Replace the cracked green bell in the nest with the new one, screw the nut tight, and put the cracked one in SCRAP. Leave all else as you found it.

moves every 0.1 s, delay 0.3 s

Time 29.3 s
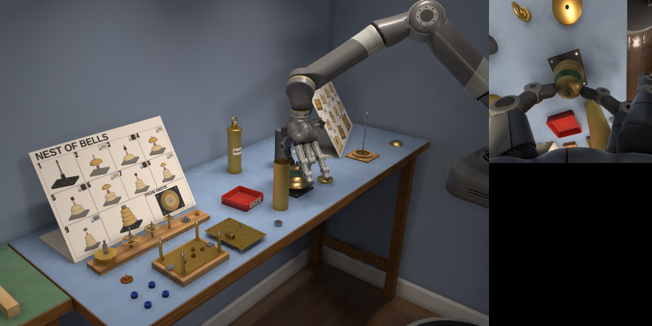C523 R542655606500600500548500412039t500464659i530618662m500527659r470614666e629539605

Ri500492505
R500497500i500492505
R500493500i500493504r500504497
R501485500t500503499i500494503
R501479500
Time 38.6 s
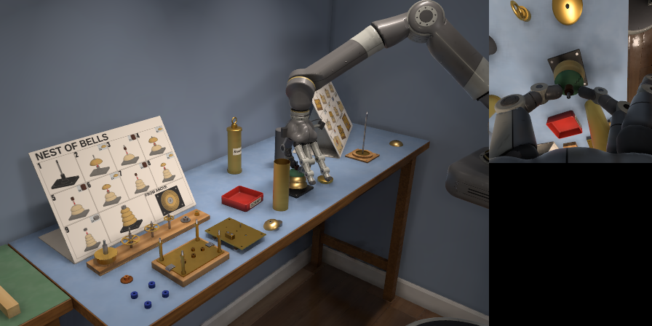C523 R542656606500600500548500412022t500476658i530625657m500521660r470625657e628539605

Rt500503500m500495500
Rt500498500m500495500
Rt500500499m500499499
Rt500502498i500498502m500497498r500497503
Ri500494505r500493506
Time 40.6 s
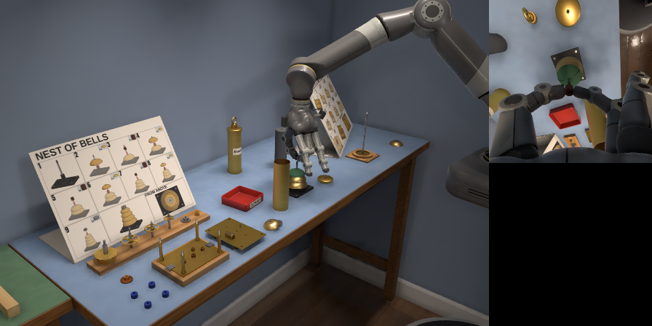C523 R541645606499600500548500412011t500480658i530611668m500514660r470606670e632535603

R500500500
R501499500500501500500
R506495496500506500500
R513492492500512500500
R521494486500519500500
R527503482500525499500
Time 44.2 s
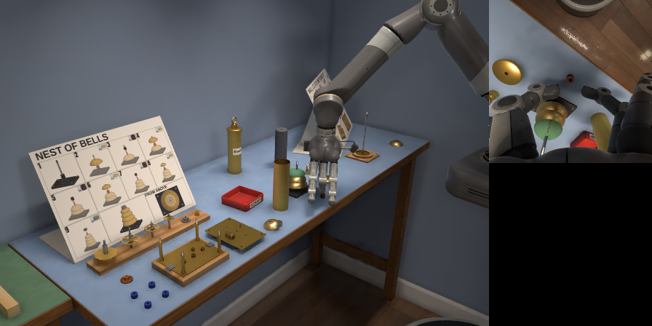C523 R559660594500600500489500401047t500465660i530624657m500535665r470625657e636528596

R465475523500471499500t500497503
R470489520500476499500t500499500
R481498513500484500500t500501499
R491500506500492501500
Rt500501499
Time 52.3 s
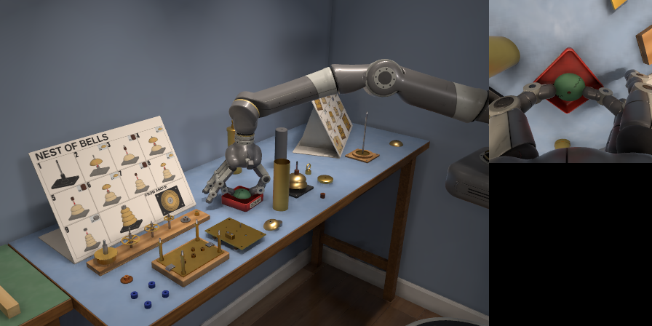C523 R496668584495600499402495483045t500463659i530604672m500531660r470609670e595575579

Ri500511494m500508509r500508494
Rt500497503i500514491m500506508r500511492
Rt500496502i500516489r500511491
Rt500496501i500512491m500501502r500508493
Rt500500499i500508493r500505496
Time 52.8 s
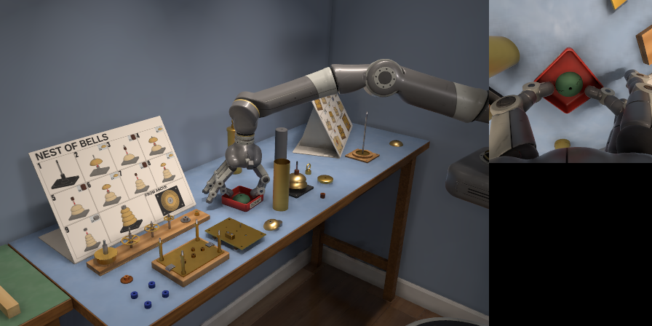C523 R496668584495600499402494483059t500457668i530611667m500540668r470615665e595575579

Rt500504497r500503497
R500499500t500503498i500502498r500505496
R500495500r500503497
R500490500t500497505i500501499m500504506
R501485500t500493508m500506508
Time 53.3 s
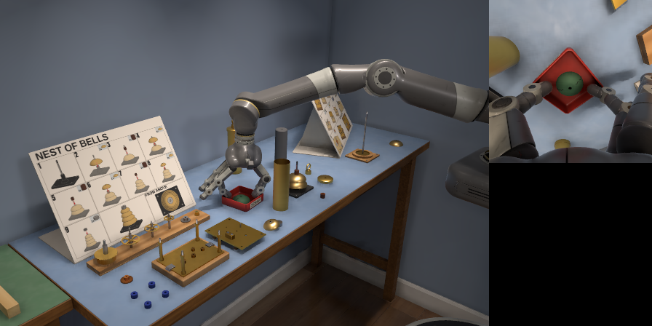C523 R496668584495600499402494483062t500456668i530623658m500541670r470621660e595575579

R501483500t500497505m500503505r500501499
R500482500t500491504m500508503
R500484500
R500490500
hold
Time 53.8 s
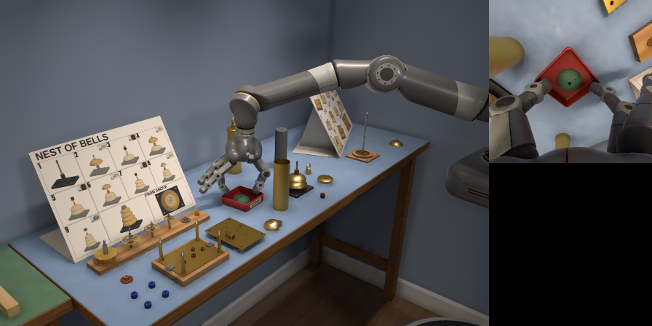C523 R496660584494600499402494483074t500450674i530624657m500548677r470624657e596571579

hold
hold
R507495505500498500500t500505500m500496500e505491509
R514489512500497500500t500512492m500488492
R525479522500496500500t500512490
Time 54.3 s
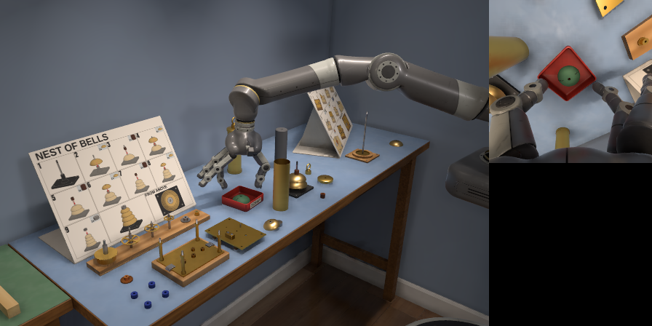C523 R496658584495600499402494483085t500445676i530624657m500553678r470625657e597570579

R534473527500494499500t500508495m500495499
R539469530500493499500t500504499i500497503m500495500r500497503
R540469532500493499500t500502497i500501500m500497495r500501500
R540469533500493499500t500500501i500499501m500496498r500499501
R540469532500493498500t500502500i500493506m500495498r500496503
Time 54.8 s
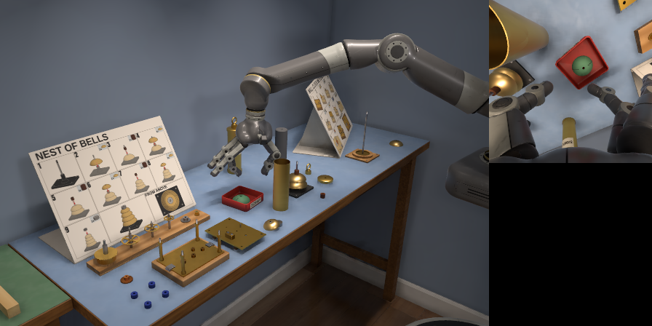C523 R508648594495600499403495475062t500457668i530624657m500543673r470625657e609551589

R540468533500493498500t500500498i500501499m500502500r500500499
R539469532499493498500t500501500i500501499m500499499r500503498
R540471533499493499500t500498499i500504496m500503497r500507494
R541473534500493499500t500499500i500502499m500501500r500505495
R543478535500492498500t500502498i500497503m500497499r500499500
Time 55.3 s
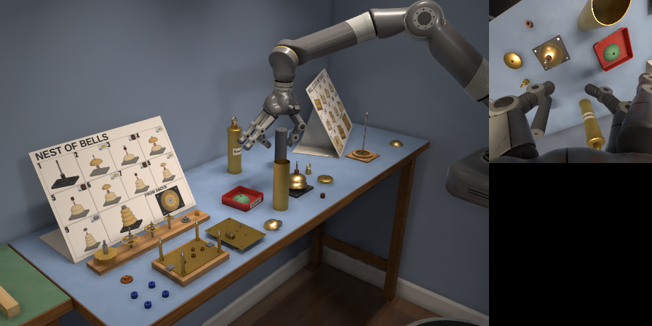C523 R532629614495600499408495460054t500460667i530623659m500538670r470619662e629533595

R545484537500492498500t500499498i500501499m500501499r500501499
R545491538500492498500i500501499m500501498
R546495538500492499500
R546499538500492499500
R547500538500492498500
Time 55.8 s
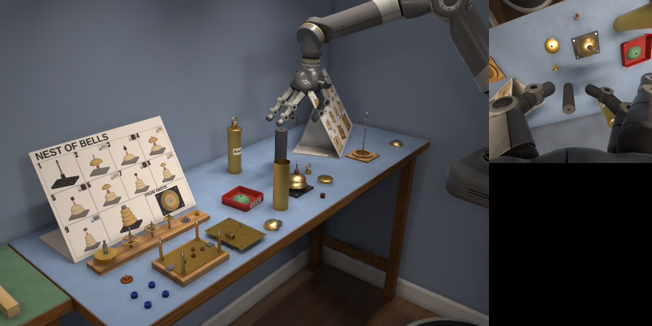C523 R557619634496600498415496447055t500460665i530624658m500538667r470624657e647523598

R546500538500492498500
R546500538501492499500
R546500537501492499500
R545500537500492499500
R545500537500492499500
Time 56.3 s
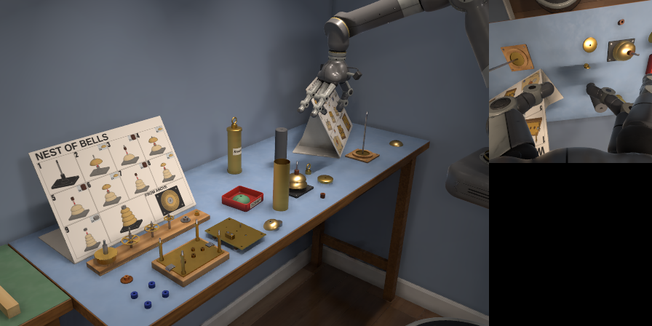C523 R580618653498600498424497435057t500459665i530624657m500539667r470625657e660519601

R546500538501492499500
R546500537501492499500
R546500537500492499500
R546500538500492499500
R546500538501492500500
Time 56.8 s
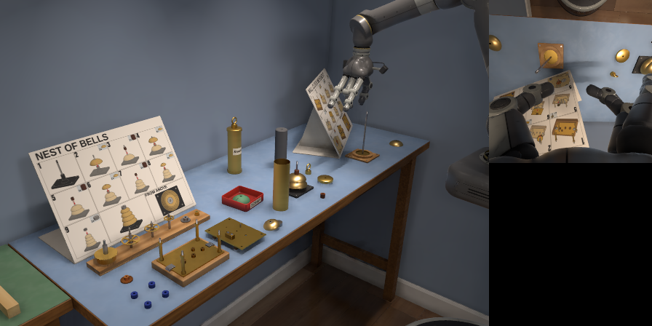C523 R606618674499600499436498423057t500459665i530624657m500539667r470625657e669518605

R546500537501492500500
R546501537501492499500
R544508537501493499500
R542517535501493500500
R536530529501494500500e515517524
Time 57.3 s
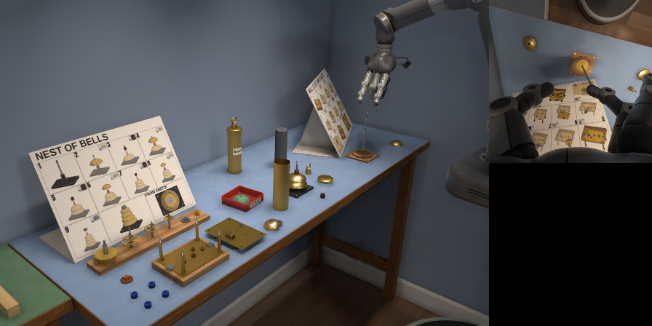C523 R631618695499600499450499414057t500459665i530624657m500539667r470625657e677522613

R529542523501495499500e513519524
R521551517501496499500e508519524
R514555513501497500500
R512555510501498500500
R511552509501498500500
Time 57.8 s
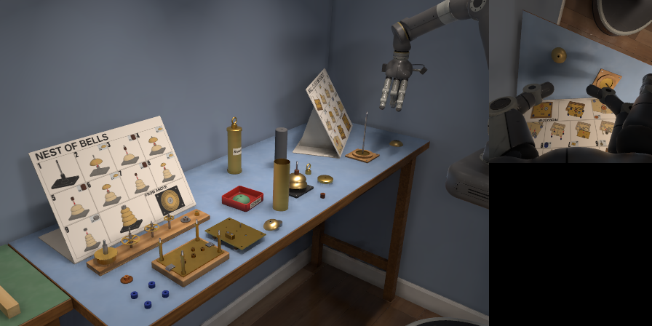C523 R652637712500600499461499408057t500458665i530625657m500539667r470625657e684532626

R508539507
R505525504
R502511501
hold
R500500500
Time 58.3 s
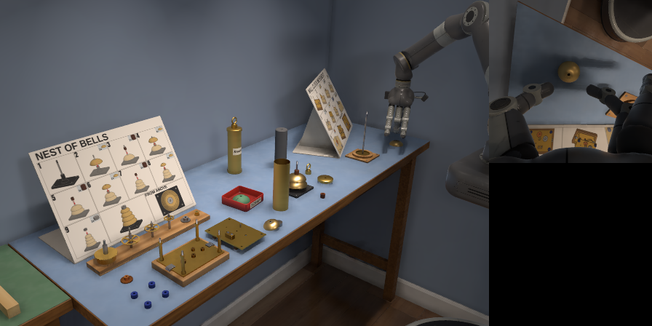C523 R658661717500600500464500407057t500458665i530625657m500539667r470625657e686542637

hold
R500501499
R500506499
R500511499
R500518498
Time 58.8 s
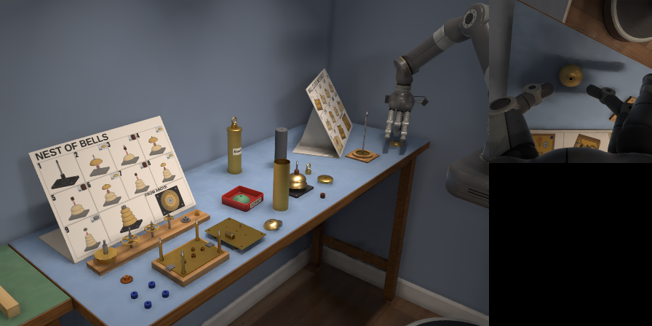C523 R658662717500600500464500407057t500458665i530625657m500539667r470625657e686543637

R499521498
R499518499
R500512500t500502497m500496494
R500506500t500512493m500488493
R500503500m500488495
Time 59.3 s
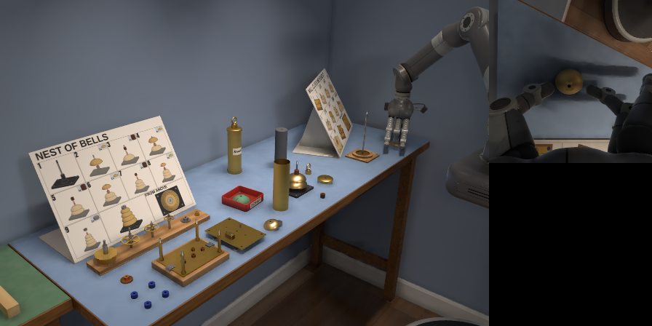C523 R658672716500600500464500407057t500459665i530625657m500539667r470625657e686546640

Rt500509496
R500502500t500501501m500499499
Rt500495505i500497503m500496498r500496503
Ri500493506m500495498r500494505
Rt500497503i500493506r500493506
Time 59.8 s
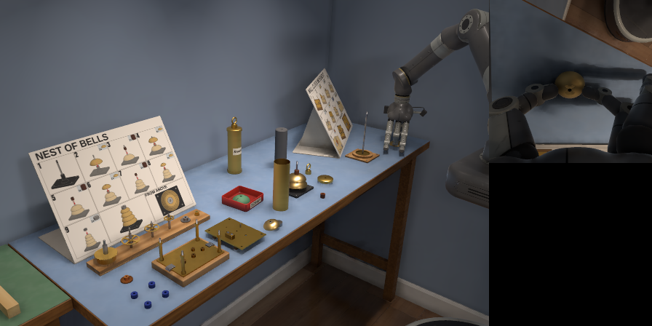C523 R658673716500600500464500407042t500466659i530625657m500531661r470625657e686547640

R500501499500499500500t500501499i500494505r500493505
R497501493500494500500t500502498i500495504r500493505
R494501485500489500500m500497500r500494504
R491500475499489500500
R491500468499491500500
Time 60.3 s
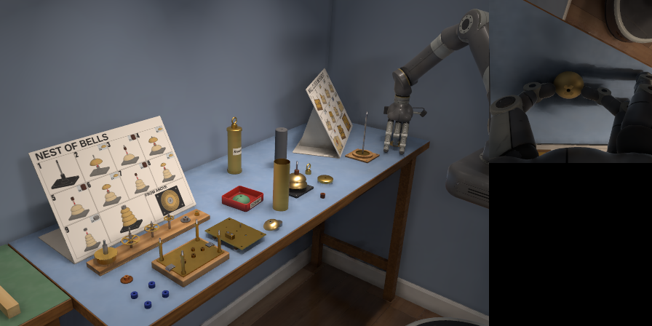C523 R658674715500600501468501405043t500461662i530616664m500528660r470614665e686547640

R492501465500495500500
R492501464500500500500
R491501465500508500500t500503498i500499501m500497500r500498501
R489501467499515500500
R487501467499513500500i500500499
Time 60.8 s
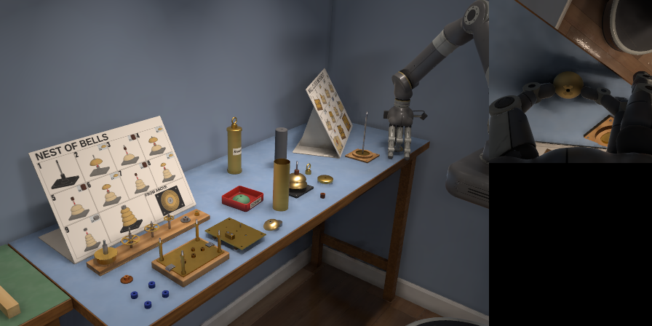C523 R653673696500600501478501402043t500462661i530614666m500528660r470612667e686538633

R486501467500509500500i500502498m500497499
R484501468500511500500i500502498
R482501471500516500500i500497502
R480501474500516499500
R478501475499513499500
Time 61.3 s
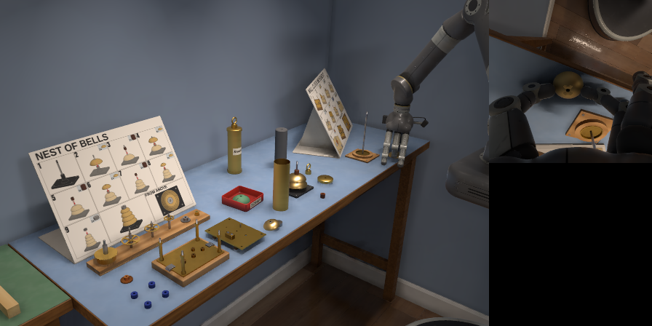C523 R646673680499600500457500410043t500462660i530615665m500528661r470610667e680530624

R477501475499512500500
R477501475500511500500
R476501474
R475501473
R476501473500498500500
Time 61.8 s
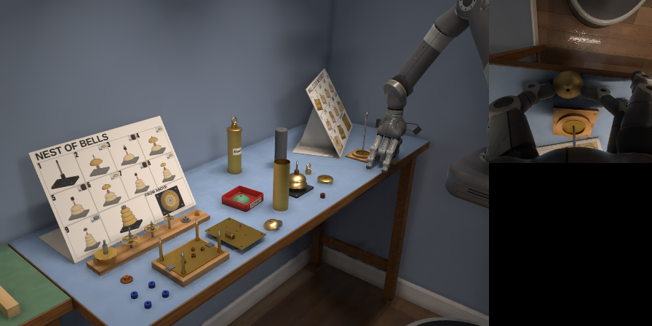C523 R634673666500600500436500424043t500461660i530611667m500527661r470611667e671526618

R477501474500494500500
R480501478500486500500
R484501482500479500500
R490501485500476500500
R494501486500475500500
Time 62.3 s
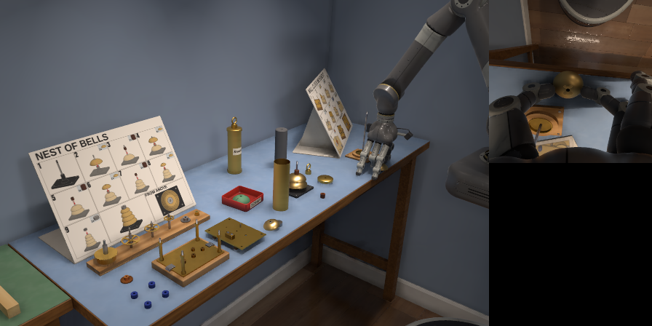C523 R622673652500600500443500418042t500461660i530611667m500527661r470610667e665524613

R495501485500476500500
R496501483500476500500
R498501486500475499500
R499501492500476500500
R500501497499480500500
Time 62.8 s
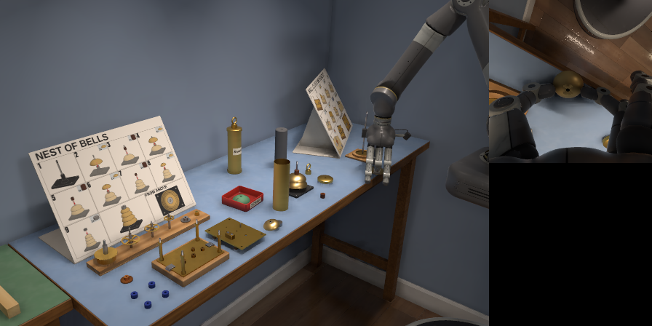C523 R619673643499600500486500401042t500461660i530611667m500527660r470610667e666523612

R500501499499485500500
R499501500500492500500
hold
hold
R501502500503500500500t500502499m500498500
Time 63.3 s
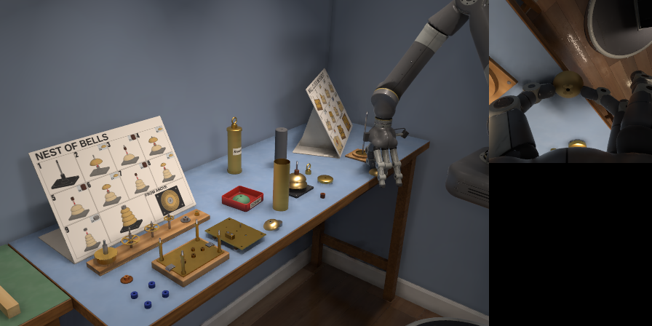C523 R618673641500600500519500402042t500462660i530611667m500527660r470610667e668523613

R501503499505500501500t500500499m500499500
R501503498507500501500t500499502m500501500
R501503498508500502500t500497505m500503500
R501502498508500502500t500497507m500504500
R501501498507500501500t500497505
